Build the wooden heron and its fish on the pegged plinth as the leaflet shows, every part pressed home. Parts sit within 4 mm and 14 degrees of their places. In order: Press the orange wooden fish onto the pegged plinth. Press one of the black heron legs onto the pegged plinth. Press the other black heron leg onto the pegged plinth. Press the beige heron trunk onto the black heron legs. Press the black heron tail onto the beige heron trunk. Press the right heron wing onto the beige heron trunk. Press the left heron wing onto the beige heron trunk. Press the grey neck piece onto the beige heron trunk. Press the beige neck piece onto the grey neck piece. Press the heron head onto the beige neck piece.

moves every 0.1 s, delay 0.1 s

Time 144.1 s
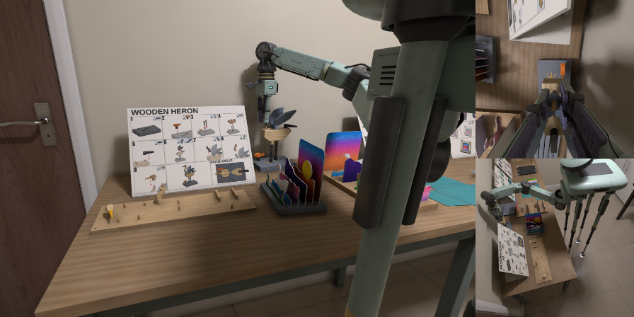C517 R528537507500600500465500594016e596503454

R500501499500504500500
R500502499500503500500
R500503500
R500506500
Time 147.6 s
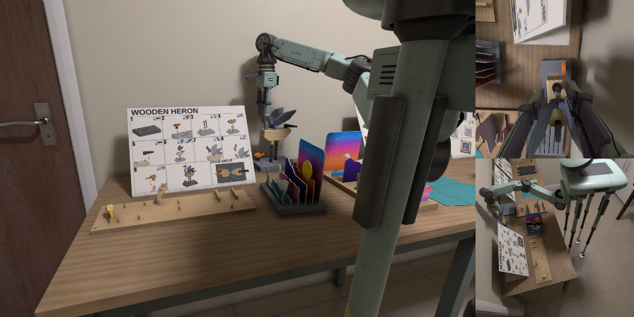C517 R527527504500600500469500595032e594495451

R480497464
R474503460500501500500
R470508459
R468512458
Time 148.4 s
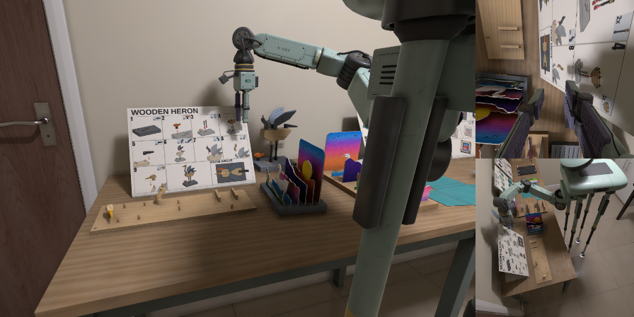C517 R502532471501600500470500595032e585494452

R466517465
R465517465
R463517464500501501500
R463517464
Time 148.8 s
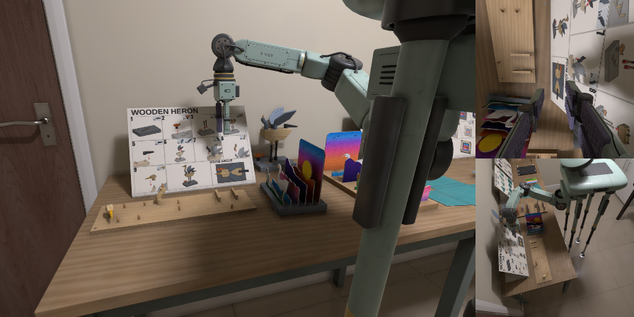C517 R486539456500600500470500595032e572495452

R463517464
R462518465
R461520465
R462521467
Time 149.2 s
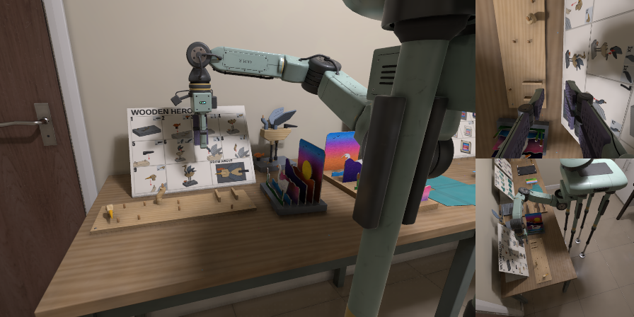C517 R469547441500600500471500596032e555497450

R464521469
R465522469
R467523470
R473522476
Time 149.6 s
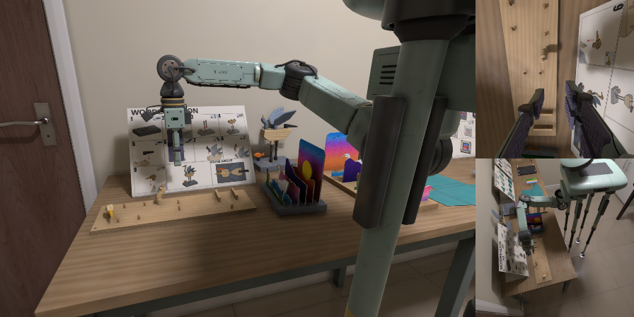C517 R453557427501600500471500596032e539502445

R480521483
R489519490
R496515496
R500508500
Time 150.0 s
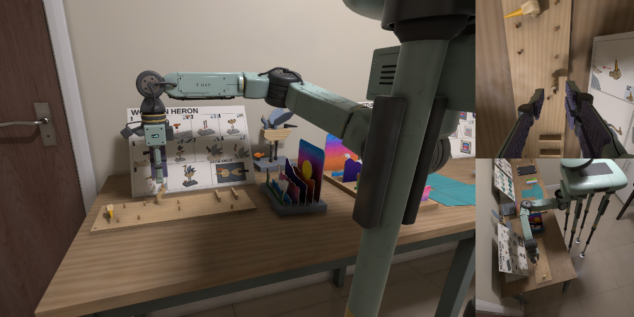C517 R445566421500600500471500596032e533506443

hold
R500499501500501500500
hold
R500501500
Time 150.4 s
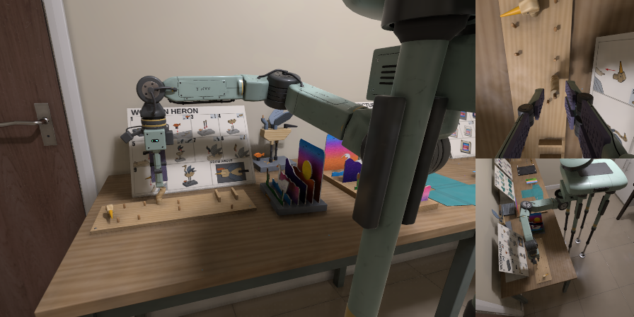C517 R445567421500600500472500596032e533506443

R500506500
R500511500
R500516500
R500519501500501500500
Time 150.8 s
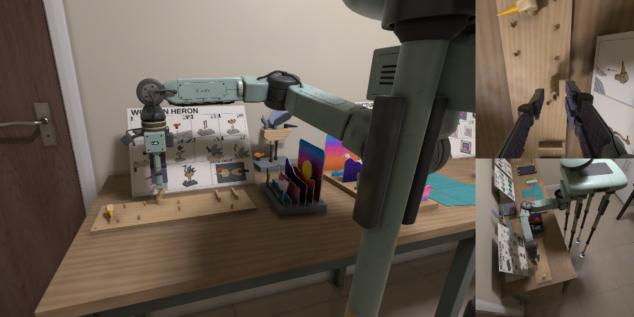C517 R445570421500600500472500596032e532508443

R500520501
R500518500
R501514500
R501510501
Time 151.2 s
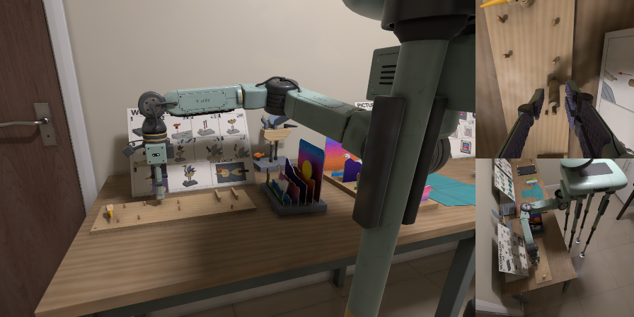C517 R445578421500600500473500596032e532512444

hold
hold
R500500499500500500476
hold
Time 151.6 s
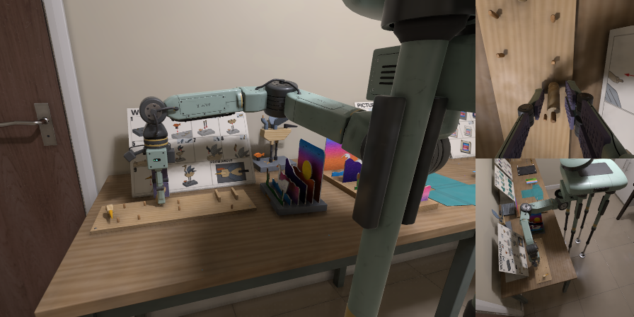C517 R445580421500600500473500596032e532513444

hold
hold
hold
hold
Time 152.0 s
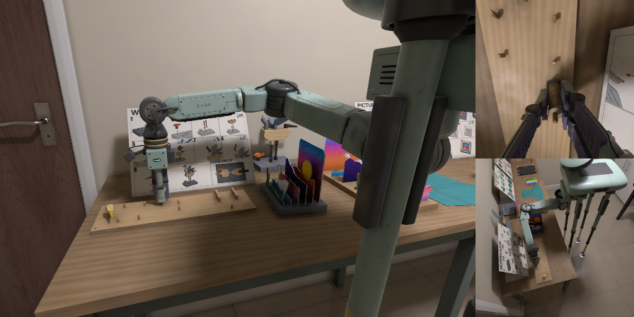C517 R445580421500600500473500596017e532513444

hold
hold
hold
hold
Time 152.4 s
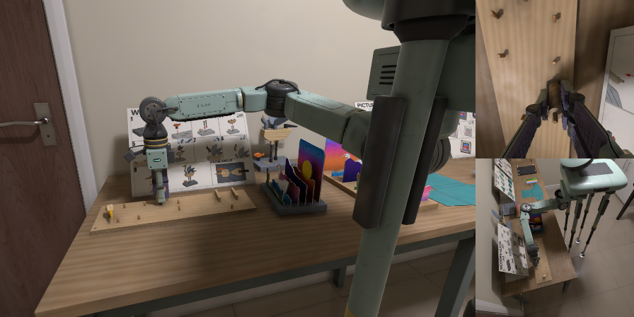C517 R445580421500600500473500596016e532513444

R499492501
R500484501
R502476503
R506472506
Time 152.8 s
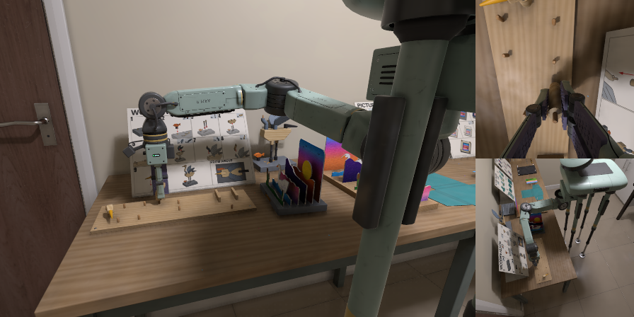C517 R445574422500600500473500596016e533510444

R513471515
R521474525
R527476531
R531478533
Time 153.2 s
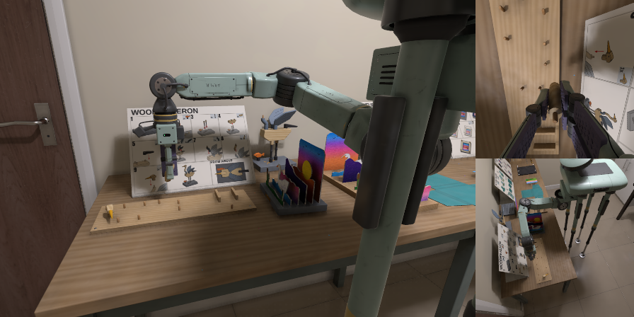C517 R454562431500600500473500596016e543504448

R533478533500499499500
R532479532
R533478533500499499500
R533478533
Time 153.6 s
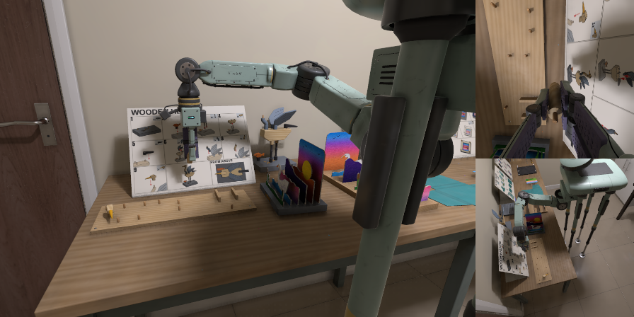C517 R469553445500600500472500596016e559499452

R534479532500499500500
R535479532500498500500
R536479534
R535480535500499499500
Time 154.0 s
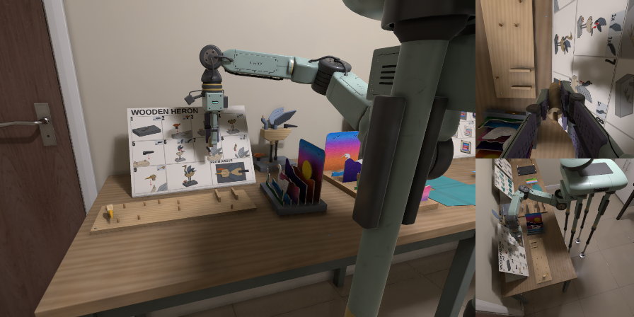C517 R485543459499600500470500595016e574496453

R535482534500499499500
R536481535500499499500
R535481535500499500500
R534483534500499500500
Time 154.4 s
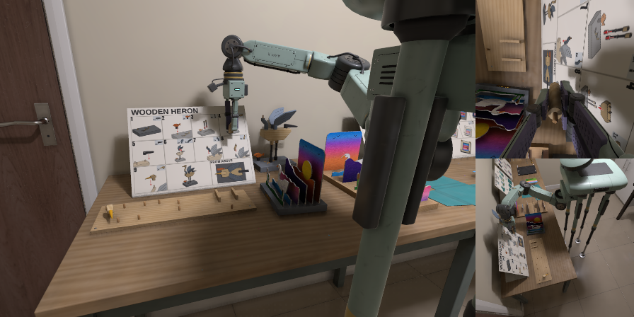C517 R501535473500600499468500595016e586495452

R534484535
R533485535501498499500
R531484536
R531483538
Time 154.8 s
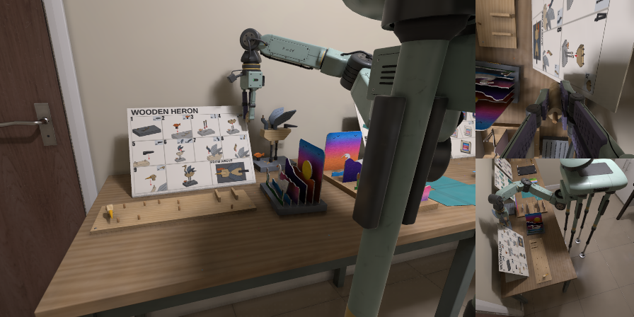C517 R516528489500600500466500594016e593494451

R527486537500499500500
R522490534
R517495528
R511499520
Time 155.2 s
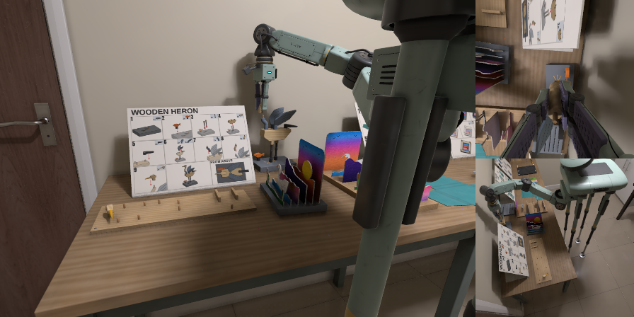C517 R526523503499600499465501594016e593493451

R505504512
R501507504
R499506501
hold
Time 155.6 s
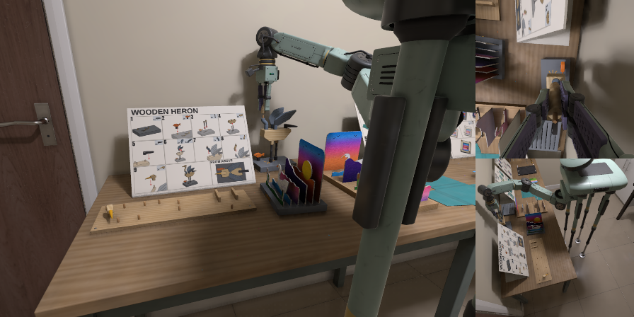C517 R528525506500600500465500594016e593494451

R500500500
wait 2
R500501501500501500500
R500503502500503500500
R500506501
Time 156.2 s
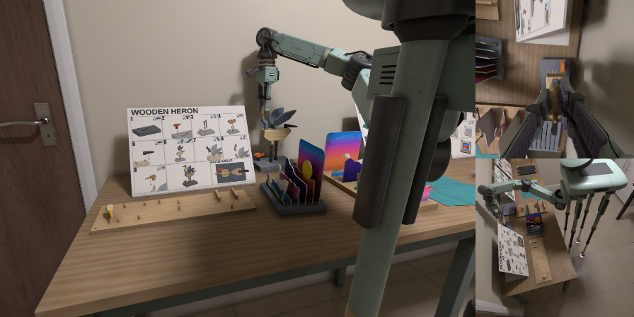C517 R528525506500600500466500594016e593495451

R500507499
R500505499
R500502500
hold
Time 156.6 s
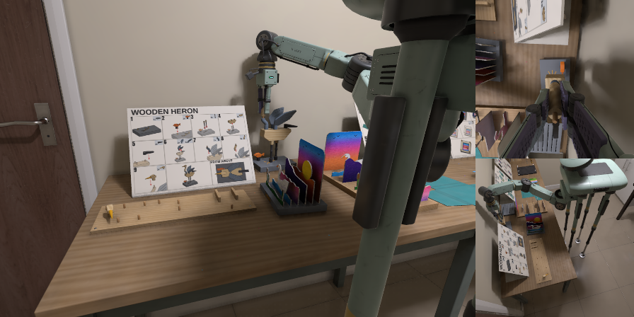C517 R528528506500600500468500595016e594496451

hold
R500506500
R500510501
R501508501
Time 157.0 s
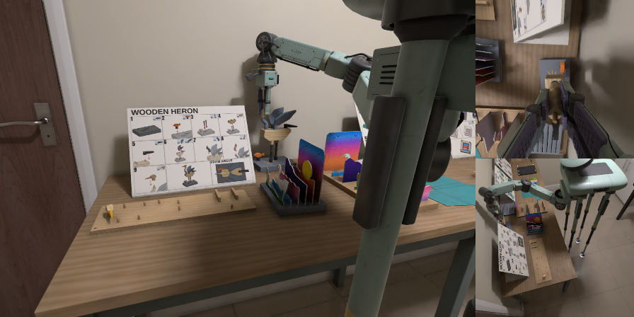C517 R528530506500600500467500595016e594497452

R501505501
R501502501
R501498501
hold
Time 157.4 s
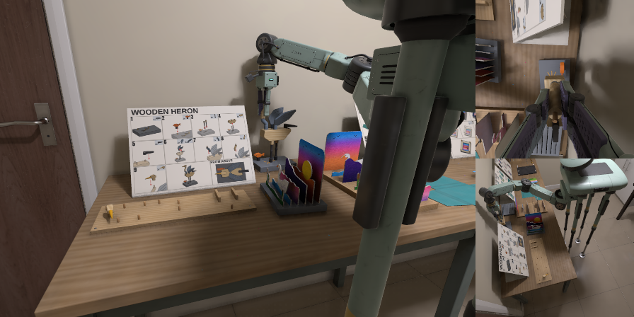C517 R528529507500600500467500595016e594497452

R500498500
hold
hold
R500501500500500500515
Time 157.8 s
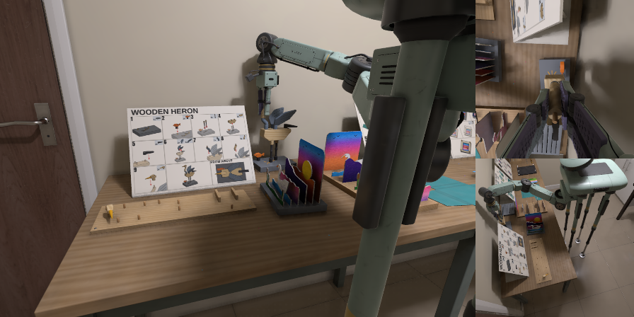C517 R528529507500600500468500595016e594496452

hold
R500501500
hold
hold
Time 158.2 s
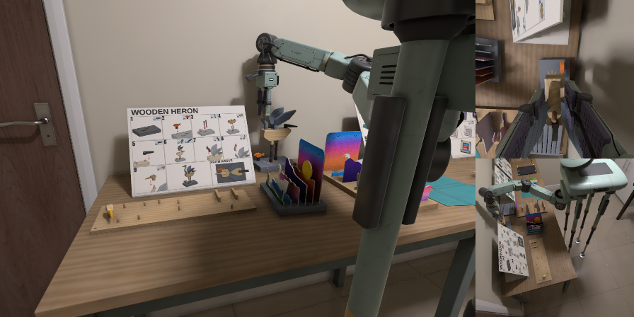C517 R528530507500600500468500595031e594496452

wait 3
R500492500
R500483500
R500476500
R499474499
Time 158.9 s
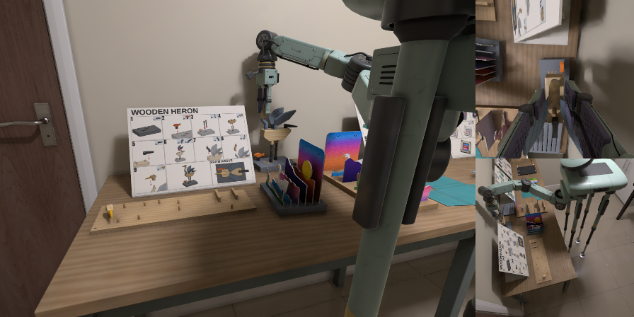C517 R528525507500600500468500595031e592494451

R493477494500499500500
R485484487500497500500
R475492478500493500500
R468498470500488500500
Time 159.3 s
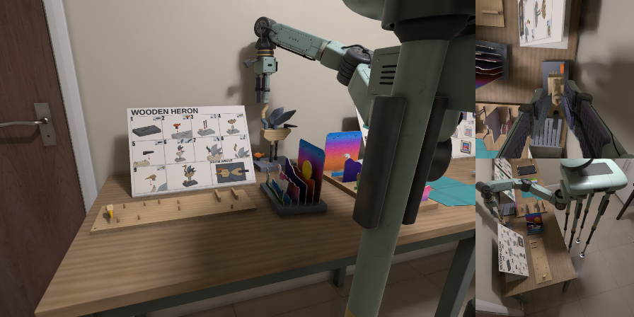C517 R523516503499600500464500593031e587490450

R463503465500482500500
R462506464500477500500
R461509464500473500500
R460511464500472500500
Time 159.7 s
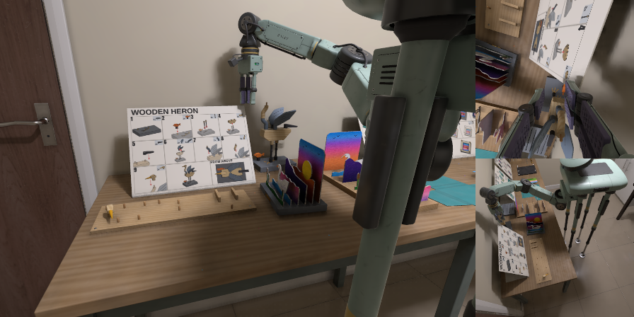C517 R507518488500600500438500579031e580491450

R462512465499473501500
R463512465499473501500
R464513466500472500500
R463515467500472500500
